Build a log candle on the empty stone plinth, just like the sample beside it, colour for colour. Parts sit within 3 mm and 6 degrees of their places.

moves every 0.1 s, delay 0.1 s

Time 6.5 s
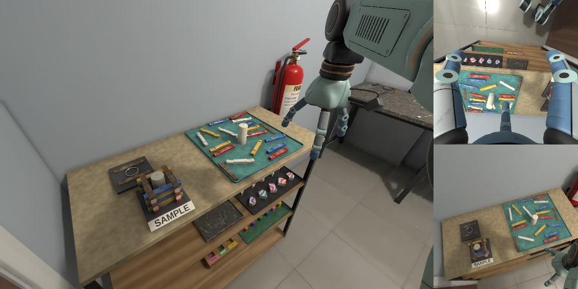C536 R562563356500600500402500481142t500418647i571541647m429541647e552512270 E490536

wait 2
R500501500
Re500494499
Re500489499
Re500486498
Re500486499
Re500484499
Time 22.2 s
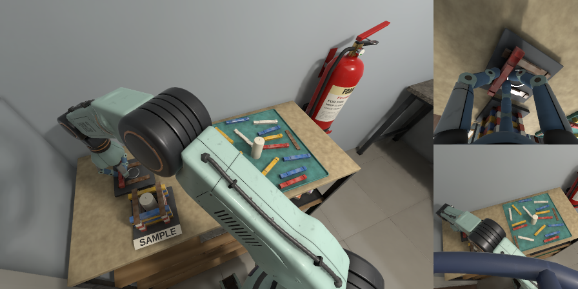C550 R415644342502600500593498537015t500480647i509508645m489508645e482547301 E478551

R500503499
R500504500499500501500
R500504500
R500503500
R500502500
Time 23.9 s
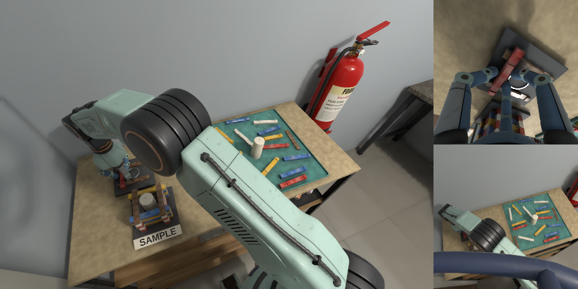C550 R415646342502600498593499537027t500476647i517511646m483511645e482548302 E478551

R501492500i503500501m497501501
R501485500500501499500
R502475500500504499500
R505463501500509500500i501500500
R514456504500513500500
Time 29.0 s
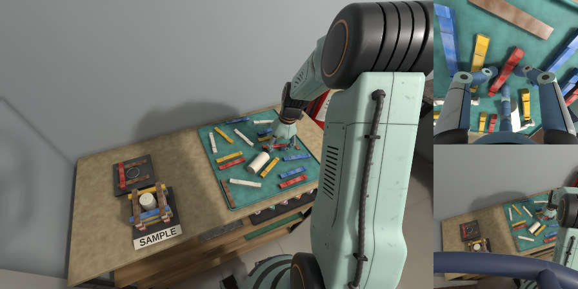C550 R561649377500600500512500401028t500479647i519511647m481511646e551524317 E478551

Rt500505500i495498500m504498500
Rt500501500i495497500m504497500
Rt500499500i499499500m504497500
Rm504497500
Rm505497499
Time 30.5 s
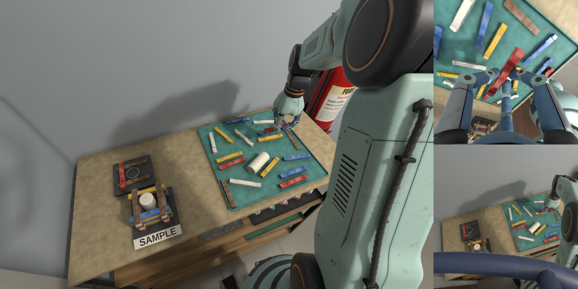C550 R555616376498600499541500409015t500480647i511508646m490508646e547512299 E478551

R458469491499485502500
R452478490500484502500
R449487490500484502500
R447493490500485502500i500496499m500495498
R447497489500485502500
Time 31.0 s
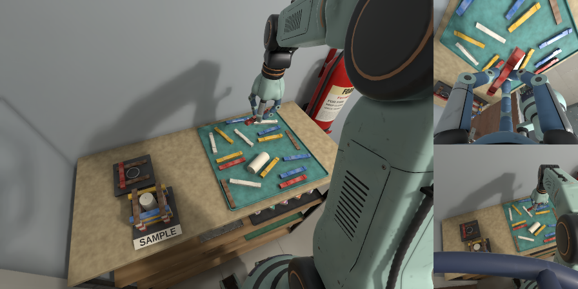C550 R530602371496600498565501424015t500480647i511508645m489507646e541508291 E478551

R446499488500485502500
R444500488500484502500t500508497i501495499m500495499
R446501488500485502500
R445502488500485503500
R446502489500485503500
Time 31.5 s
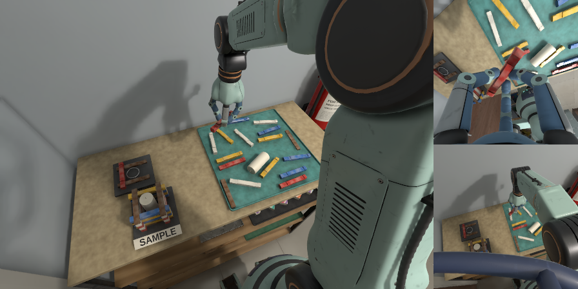C550 R500602364494600497584503446016t500480647i512507645m489507645e534509290 E478551

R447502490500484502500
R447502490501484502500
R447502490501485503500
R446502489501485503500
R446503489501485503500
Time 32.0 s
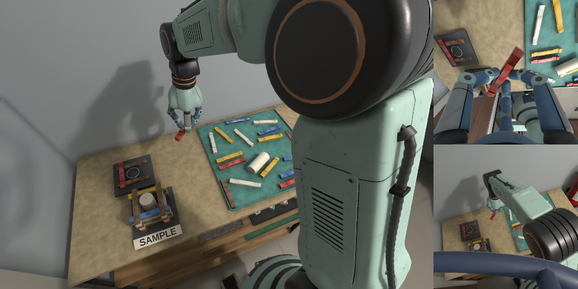C550 R471603358492600496596506474016t500480647i512507645m489507645e523513294 E478551

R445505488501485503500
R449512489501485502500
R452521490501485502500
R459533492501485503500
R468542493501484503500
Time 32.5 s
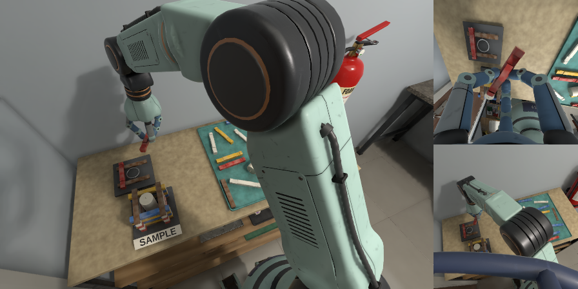C550 R443610351490599495599510503016t500480647i512507645m489507645e508522298 E478551

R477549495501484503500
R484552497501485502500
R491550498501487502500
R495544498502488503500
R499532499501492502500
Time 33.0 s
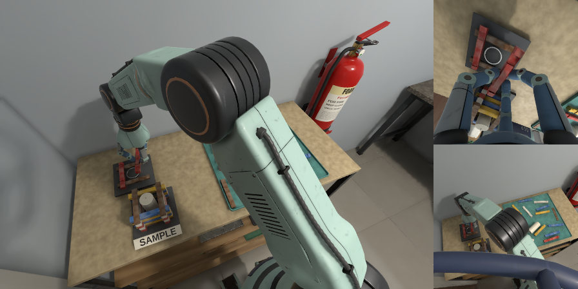C550 R432638349488599494594513533016t500480647i512507645m489507645e498533304 E478551

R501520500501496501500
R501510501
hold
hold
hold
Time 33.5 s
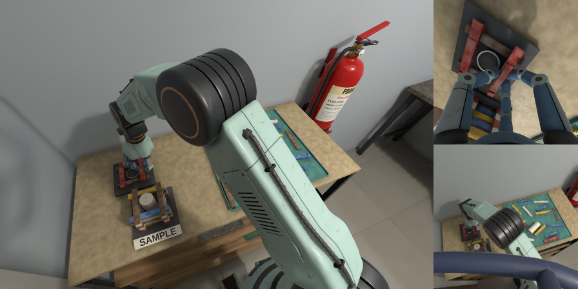C550 R432644349487599495592514536016t500480647i512507645m489507645e497535306 E478551

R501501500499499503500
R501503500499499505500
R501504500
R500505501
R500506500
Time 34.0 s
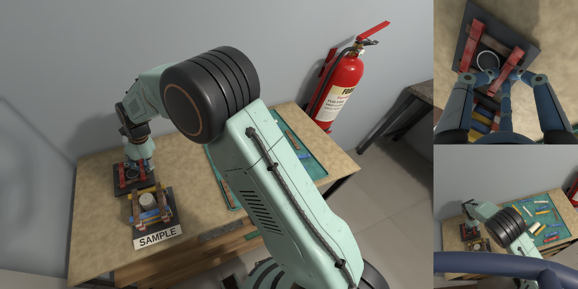C550 R433645349483598494591518537016t500480647i512507645m489507645e498535306 E478551

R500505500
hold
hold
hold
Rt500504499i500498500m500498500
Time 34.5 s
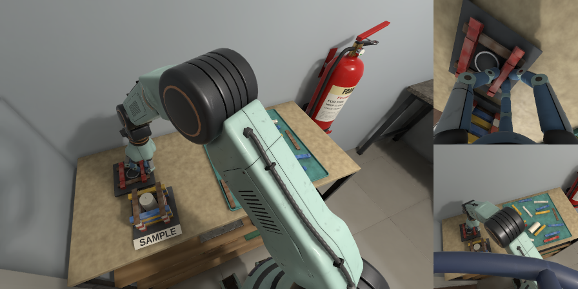C550 R433647349483598494591518537016t500479647i512507645m489507645e497535307 E478551

Rt500499500i499500500m500499500
Rt500498500i502501500m498501500
Rt500496500i504502500m496502500
Ri505502500
hold
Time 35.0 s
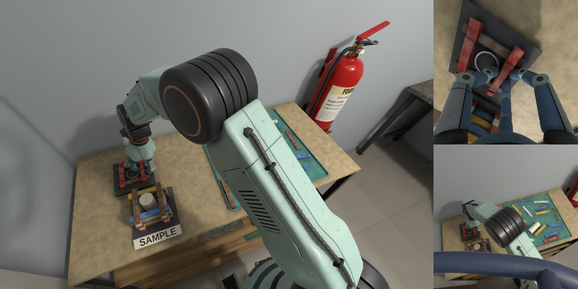C550 R433647349483598494591518537023t500475647i515509645m486509645e497535307 E478551

Rt500501500i504502501m495502501
Rt500502499i504502501m495502501
R500499500
R500497500m497502501
R501492500
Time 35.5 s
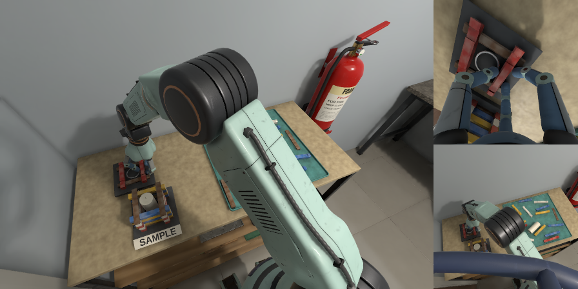C550 R433646349483598494591518537029t500477647i519511646m481511646e498535306 E478551

R502486501
R511484505501497500500m499500500
R523486510502491500500
R535490515502486499500
R544492519503484499500
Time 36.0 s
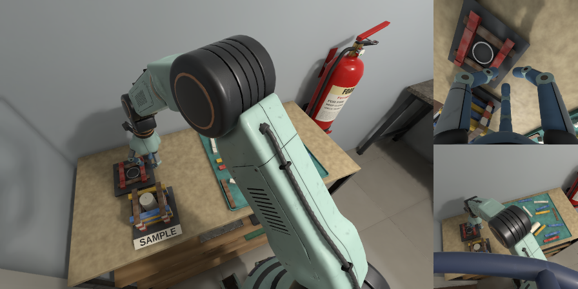C550 R442639353484599494586517548030t500477646i519512646m480512647e504530306 E478551

R548495520503483499500
R549498519503482498500
R549500520503482498500
R549501521503482498500
R548502521503482498500
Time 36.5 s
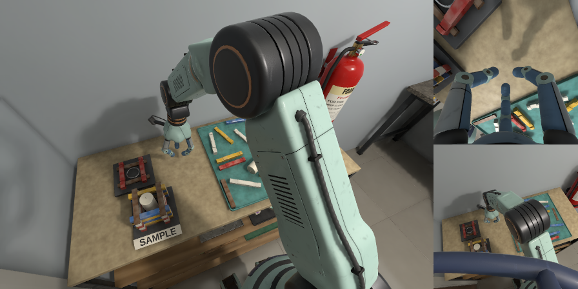C550 R469638364487599495566512574030t500477646i519512646m480512647e516525309 E478551

R548501521503482498500
R548500522503482498500
R548500523503482498500
R548500522503482498500
R549500521502482498500
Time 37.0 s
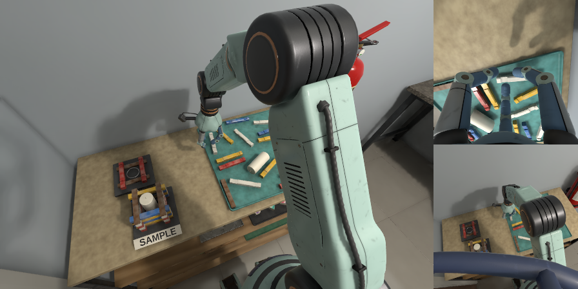C550 R495638377491600497537506593030t500477646i519512646m480512647e526524313 E478551

R548500521502482498500
R549501521502481498500
R548502520502482498500
R548501521502482498500i501500500
R549500521502482498500
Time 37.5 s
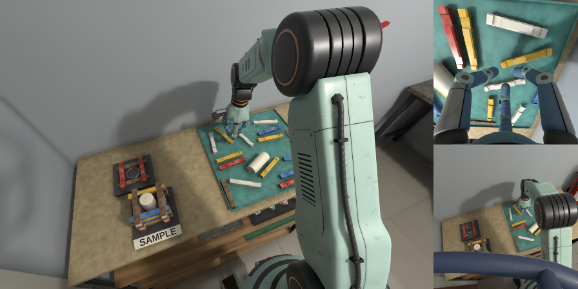C550 R522639388495600498503502600030t500477646i519512646m480512647e536527319 E478551

R549499521502482497500
R549500520502482497500
R548501519501482498500
R545504517501483498500
R539507516501485498500
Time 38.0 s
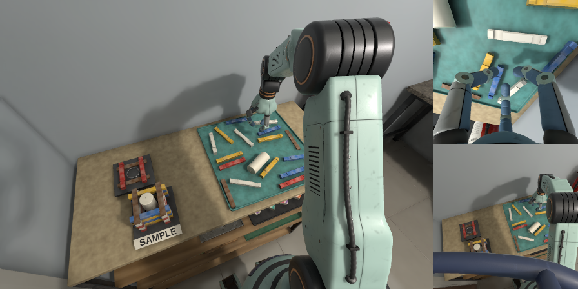C550 R548639399498600499469500595031t500477646i520512646m480512647e546532325 E478551

R529510512501489498500
R516512507501494498500
R506509502501497499500
hold
R499501500
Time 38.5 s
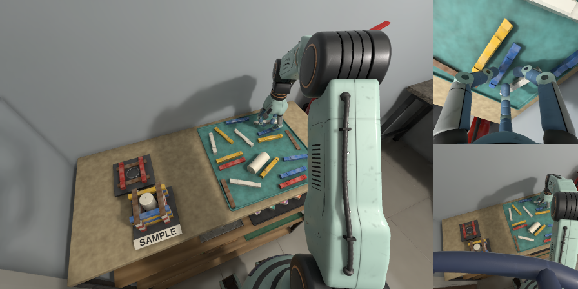C550 R557644402500600500459500591031t500477646i520512646m480512647e550536328 E478551

hold
hold
R499503500t500498500i501501500m499501500
R499507500
R499509499i501501500
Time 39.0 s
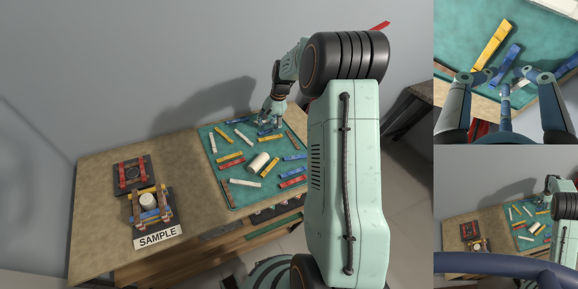C550 R556645403500600500459500591033t500476646i521512646m479512647e550537329 E478551

R500510499
R500508500m499500500
R500506500
hold
hold
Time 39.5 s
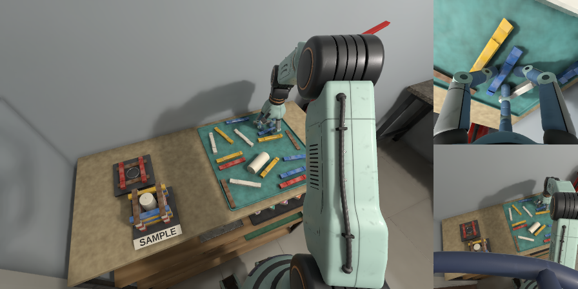C550 R556649402500600500459500591034t500475646i521513646m478512647e550538330 E478551

hold
Rt500505500i496498500m505498500
hold
Rt500505500i496498500m505498500
Rt500505500i496497500m505497500
Rt500505500i496497500m505497500
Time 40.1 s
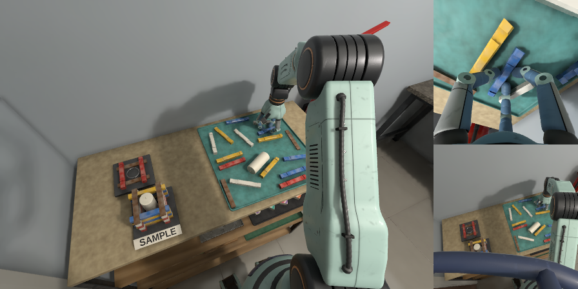C550 R556649402500600500459500591024t500480647i517510647m483510647e550538330 E478551

Rt500499500i499499500m505497500
Ri501500499m505496499
Rt500499499i501500500m506495499
R500499500t500506498i496497498m503497498
R500495500t500510497i492495497m505496497
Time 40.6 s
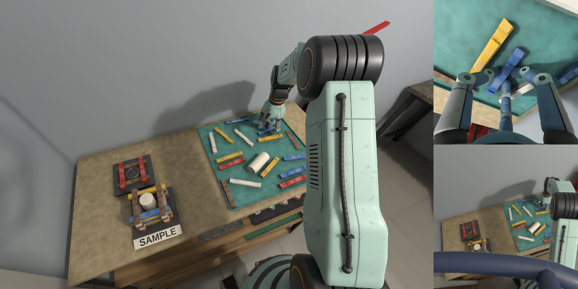C550 R556649402500600500459500591020t500479647i516510646m489508647e550538330 E478551

R498488499
R493479497i495496498m504495497
R481476494i498496499m503494497
R466479489t500507497i499495499
R456485485499500499500
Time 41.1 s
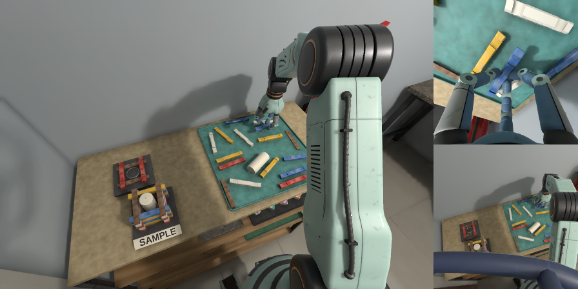C550 R548639400500600501459500591016t500481647i512509646m490509646e546532325 E478551

R449491483
R447496482499501500500i496496498m504495497
R447499482
R448500482499501500500
R448500482
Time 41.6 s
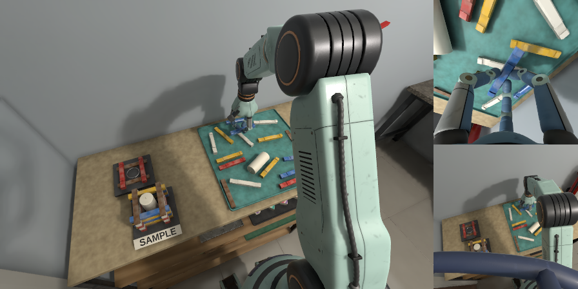C550 R517636388502600499460502592015t500481647i512509645m490509646e533527318 E478551

R448500483498500500500
R448501484
R448501485
R449500484499501501500
R448500483
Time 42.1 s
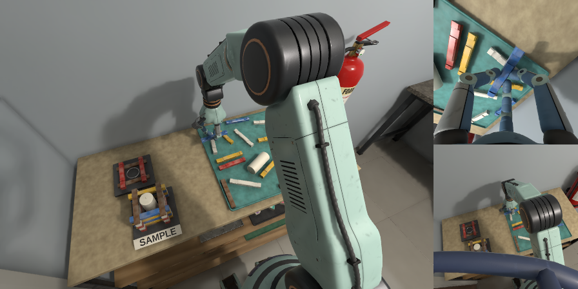C550 R491637380502600497461503592015t500481647i512509645m490509646e521528315 E478551

R448499483499500500500
R448499482499500500500
R447500482
R448501482499501500500
R447501482
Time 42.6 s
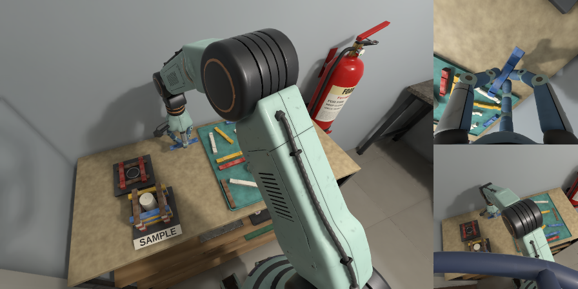C550 R462636370503600496461505592015t500481647i512509645m490509646e507533312 E478551

R447500482
R448499483499500501500i498496498m502494498
R449499483
R449500484499501500500
R451503484i497496498m504495497
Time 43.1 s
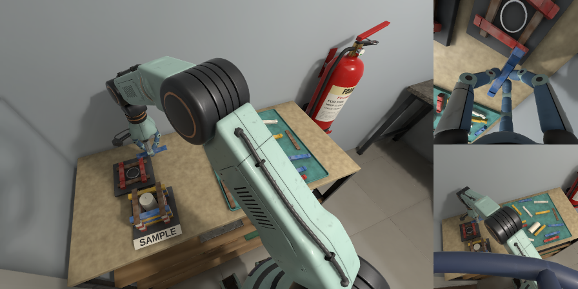C550 R430636359504600494463507593015t500481647i512509645m490508646e492543310 E478551

R455506485
R467509489
R482511494
R493509498
R499504499
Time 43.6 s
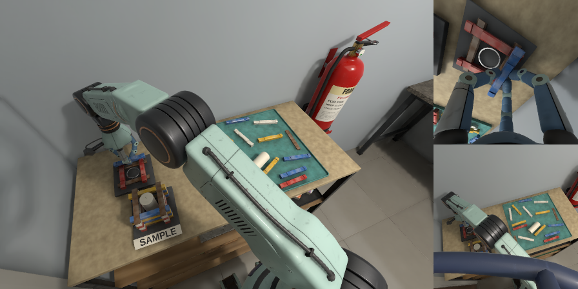C550 R418641355504600494463507593015t500481647i512508645m491508645e483554309 E478551

hold
R500500500
hold
R500501500499501501500
R501502500498501502500
R501504500498501503500
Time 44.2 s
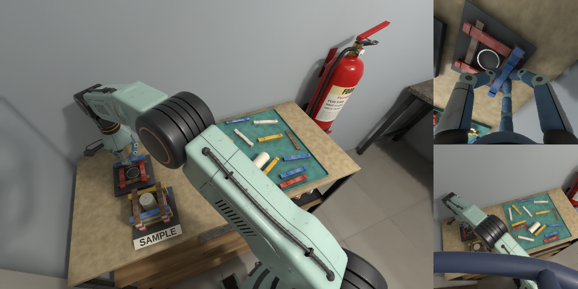C550 R418641355502600493463507593015t500481647i512508645m491508645e484554309 E478551

R501506500
R500507500
R500507500
R500505500
hold
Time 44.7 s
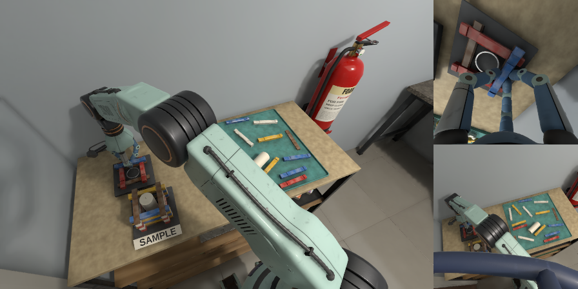C550 R418644355500600492464508593015t500481647i512508645m491508645e484554310 E478551

hold
Rt500505498i498497499m502496499
R500502500t500502500i499499500m501499500
Rt500499500i501501500m499501500
R500501500t500497500i503502500m497501500
R500498500t500495499i505502500m495502500
R500494500
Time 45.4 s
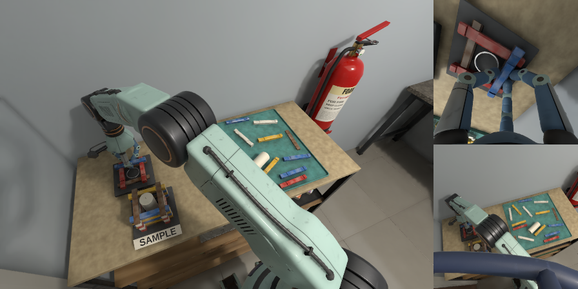C550 R418645355500600492464508593021t500478647i514510645m489510645e484554310 E478551

R502488500t500499500i504501501m494502501
R507485501i503501501m494501501
R521485505t500501500i503501501m495501501
R534487509500501500500i503500501m496500501
R545491512
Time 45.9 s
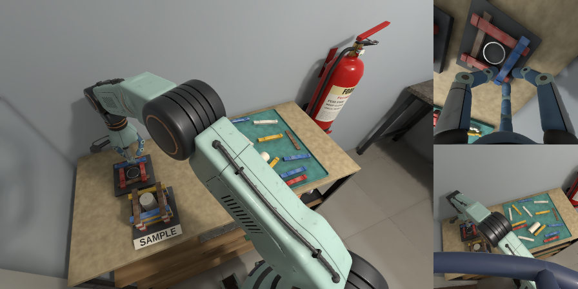C550 R427638357500600492464507593029t500477647i519512646m482512646e490546310 E478551

R551495514501501499500
R551497515501501499500m499500500
R551498514501501499500
R552498513501501499500
R555498513501501499500
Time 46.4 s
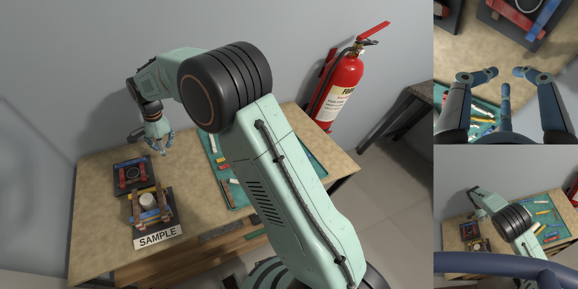C550 R455636365500600494466506594030t500477647i520511647m480511647e506533311 E478551

R555498513501502500500
R555498513
R554499513501501499500
R553500514
R553500515501501499500
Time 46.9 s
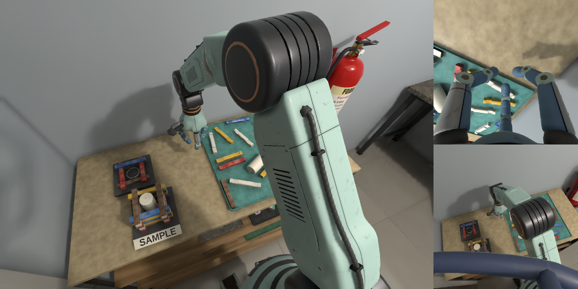C550 R485635372500600496468504595030t500477647i520511647m480511647e520525311 E478551

R553501515
R553501513501501499500
R555500513501502499500
R554500513501502499500
R553500514501501499500
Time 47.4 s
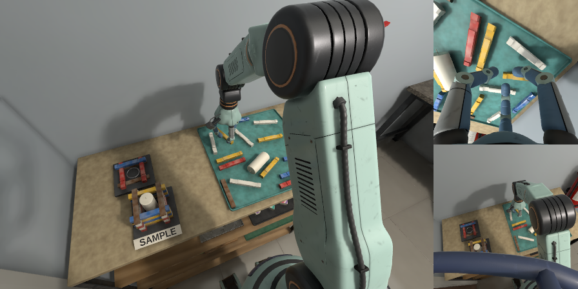C550 R515635380500600497471503596030t500477647i520511647m480511647e532523313 E478551

R554500515501501499500
R553500514501501499500
R554502513501501499500
R553506512501501500500
R548510511501501500500
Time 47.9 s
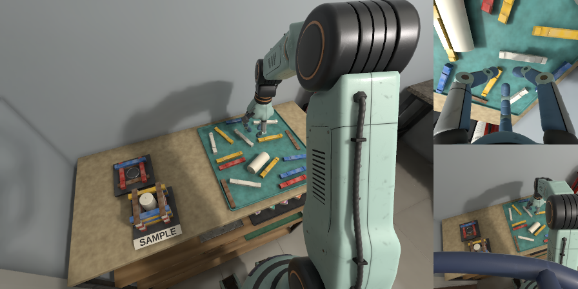C550 R547637389499600499473501596030t500477647i520511647m480511647e544525317 E478551

R539513510502501499500
R524515507
R511514504
R503508501
hold
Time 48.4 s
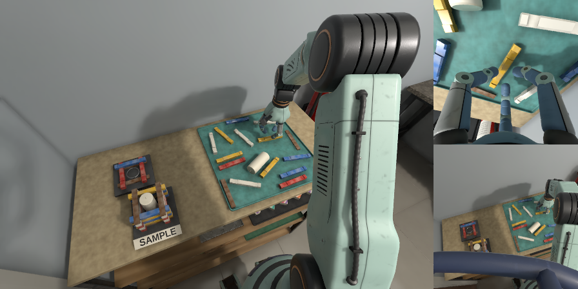C550 R556643391500600500473500596030t500477647i520511647m480511647e549529322 E478551

hold
hold
hold
R499504500t500498500i502501500m498501500
R499508500
R500511500m499501500
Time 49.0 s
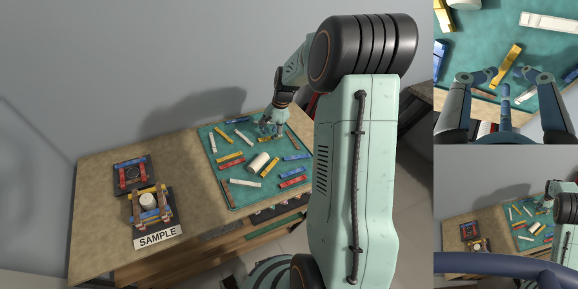C550 R556645391500600500473500596033t500475647i521512647m479512647e549529322 E478551

R500511500i501501500
R500509501
R500507500
R500504500
hold
